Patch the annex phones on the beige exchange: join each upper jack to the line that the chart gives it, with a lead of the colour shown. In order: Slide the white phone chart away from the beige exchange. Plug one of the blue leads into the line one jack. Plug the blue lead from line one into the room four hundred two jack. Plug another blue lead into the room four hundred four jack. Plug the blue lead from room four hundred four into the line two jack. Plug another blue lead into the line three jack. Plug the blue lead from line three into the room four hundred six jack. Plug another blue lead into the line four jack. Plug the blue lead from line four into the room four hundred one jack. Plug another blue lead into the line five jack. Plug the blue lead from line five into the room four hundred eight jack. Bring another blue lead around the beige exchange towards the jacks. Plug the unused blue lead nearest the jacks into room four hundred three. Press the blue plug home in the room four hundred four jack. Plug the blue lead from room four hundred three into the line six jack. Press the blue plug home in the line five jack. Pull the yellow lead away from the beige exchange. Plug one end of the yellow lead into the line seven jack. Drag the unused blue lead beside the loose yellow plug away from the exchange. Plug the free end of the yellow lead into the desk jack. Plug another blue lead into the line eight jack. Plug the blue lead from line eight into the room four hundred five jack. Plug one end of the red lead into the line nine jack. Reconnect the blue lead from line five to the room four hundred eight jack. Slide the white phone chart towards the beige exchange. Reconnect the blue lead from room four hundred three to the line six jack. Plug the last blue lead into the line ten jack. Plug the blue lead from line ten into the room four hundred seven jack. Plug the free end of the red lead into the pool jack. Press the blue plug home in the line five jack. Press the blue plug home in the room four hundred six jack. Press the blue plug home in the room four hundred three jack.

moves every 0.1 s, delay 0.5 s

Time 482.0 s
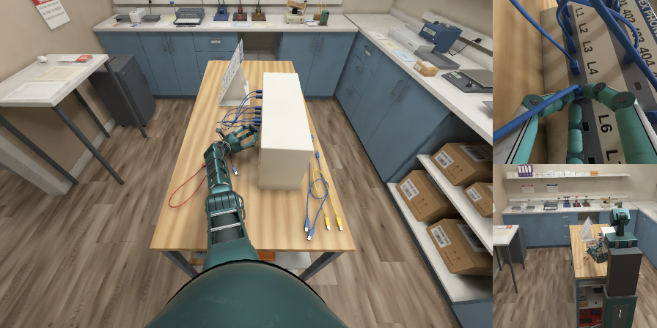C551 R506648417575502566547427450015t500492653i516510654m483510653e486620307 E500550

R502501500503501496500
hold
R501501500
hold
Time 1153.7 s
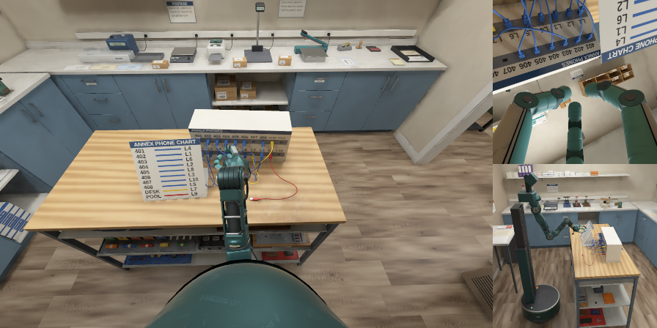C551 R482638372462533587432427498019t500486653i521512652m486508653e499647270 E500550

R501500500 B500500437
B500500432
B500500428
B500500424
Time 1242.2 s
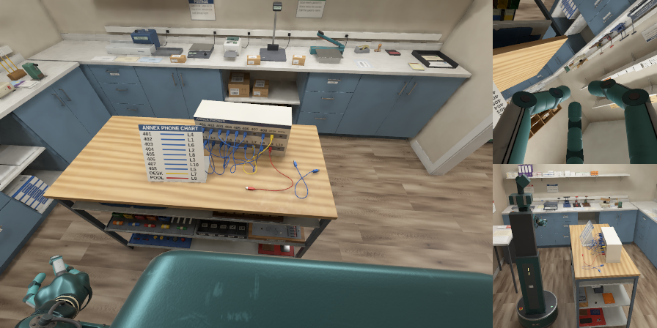C551 R375645276422530554454413482024t500484652i525514653m486508653e466649233 E414550

B511499438
R500500501 B512499433
B513499429
R501500501 B515499424
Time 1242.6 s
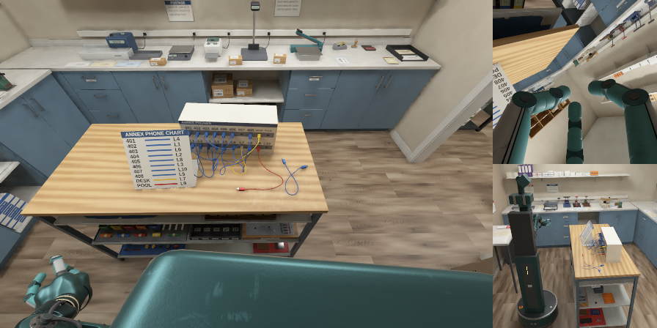C551 R375645276422530554454413482024t500484652i525514653m486508653e466649233 E414550

B515499421
B516499417
B516499414
B517499411
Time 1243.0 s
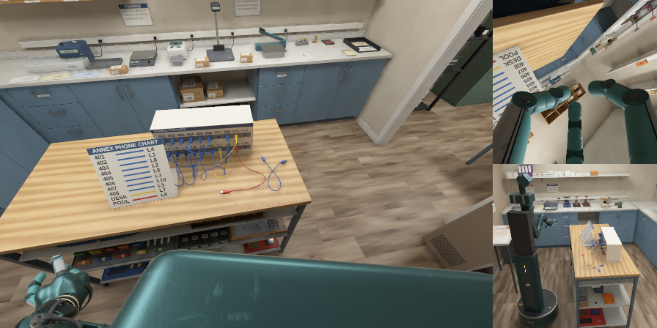C551 R375645276422530554454413482024t500484652i525514653m486508653e466649233 E414550

B517498410
B517498409
R500500501 B517498410
B517498411
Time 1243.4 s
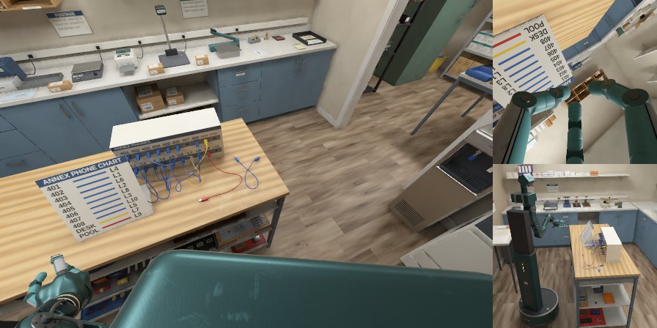C551 R375645276422530554454413482024t500484652i525514653m486508653e467649234 E414550

B517498412
B516498413
B516498416
B515498419
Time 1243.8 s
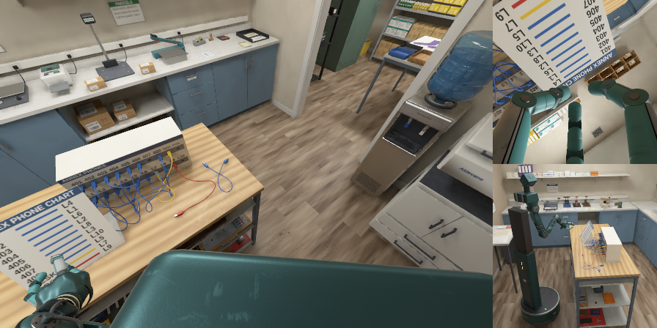C551 R375645276422530554454413482024t500484652i525514653m486508653e467649233 E414550

B515499423
R500500499 B514499427
B513499431
B512499434
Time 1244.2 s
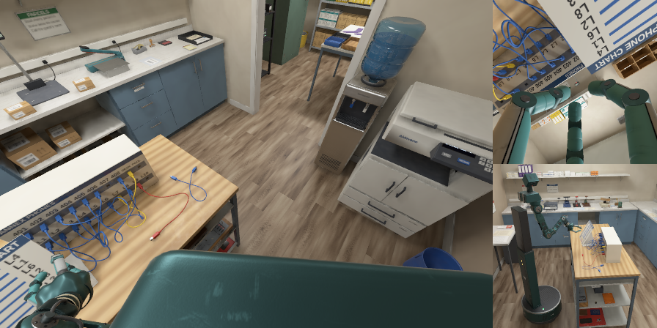C551 R375645276422530554454413482024t500484652i525514653m486508653e467649234 E414550

B512499440
B511499446
B509499452
B507499458
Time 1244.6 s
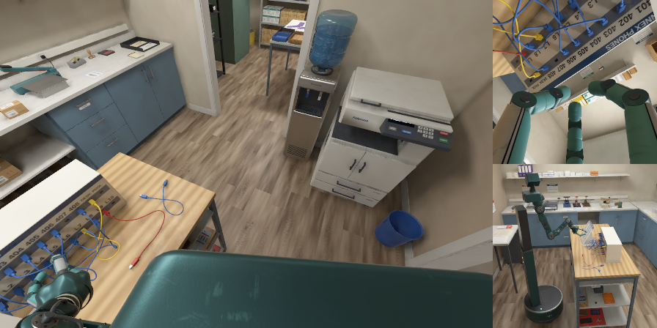C551 R375645276422530554454413482024t500484652i525514653m486508653e467649233 E414550

B506499465
R501499499 B506499472
B504499479
R499500499 B503499486
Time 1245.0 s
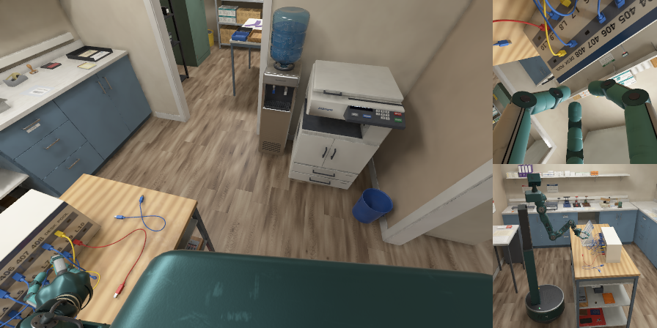C551 R375645276422530554454413482024t500484652i525514653m486508653e466649233 E414550

R499500499 B501499493
B507499497
B519499500
B533500501
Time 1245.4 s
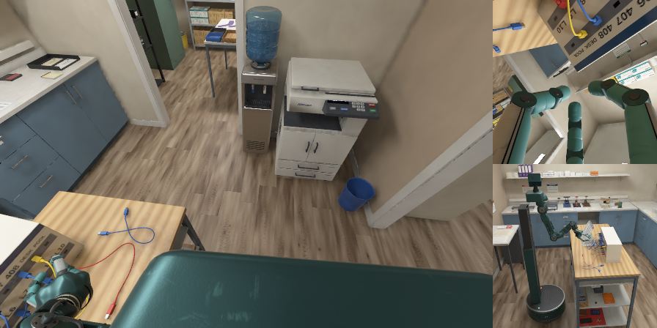C551 R375645276422530554454413482024t500484652i525514653m486508653e466649233 E414550

B539500505
B534500504
B519500503
hold
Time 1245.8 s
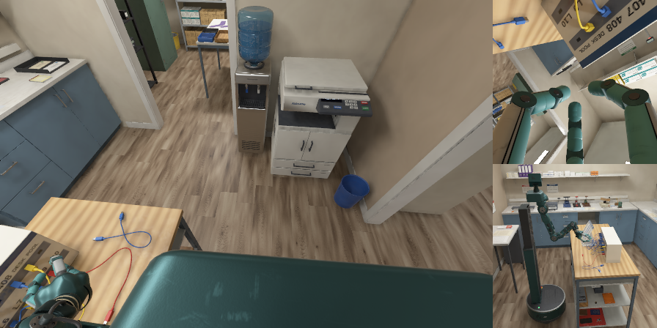C551 R375645276422530554454413482024t500484652i525514653m486508653e466649233 E414550

hold
hold
hold
hold
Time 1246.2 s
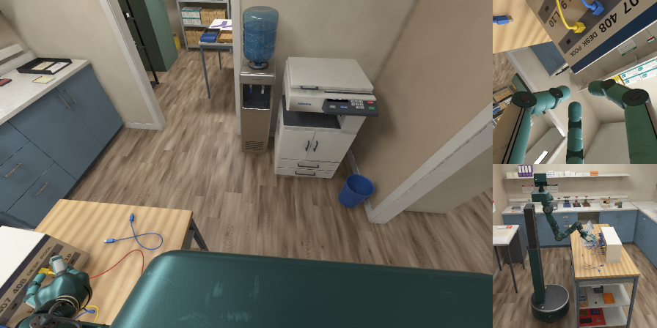C551 R375646276422530554454413482024t500484652i525514653m486508653e468649233 E414550

hold
hold
hold
hold
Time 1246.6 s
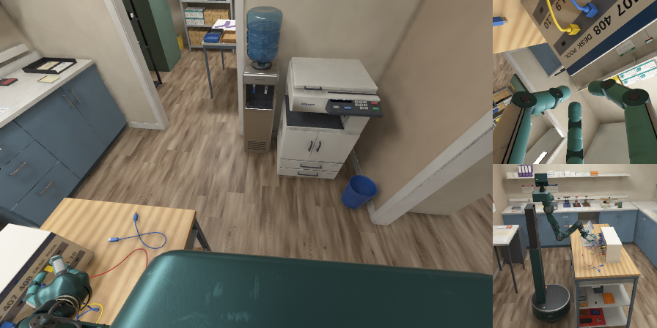C551 R374645276421530554454413482024t500484652i525514653m486508653e464649234 E414550

hold
E504500
E520500
E546500
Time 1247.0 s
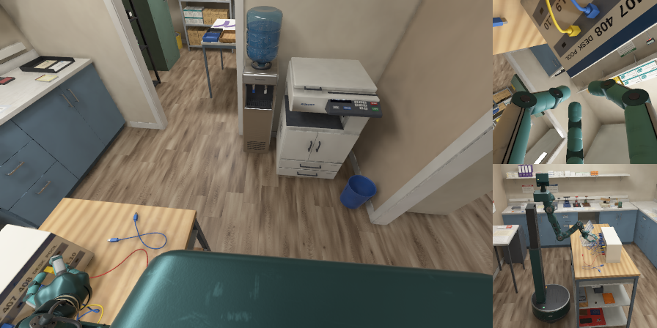C551 R376646276422530554454413482024t500484652i525514653m486508653e468649233 E414550

E579500
E610500
E636500
E654500
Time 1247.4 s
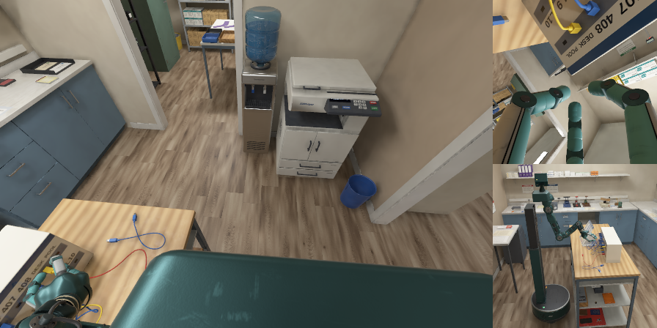C551 R375645276422530554454413482024t500484652i525514653m486508653e466649233 E414550

E663500
E663500
E654500
E635500
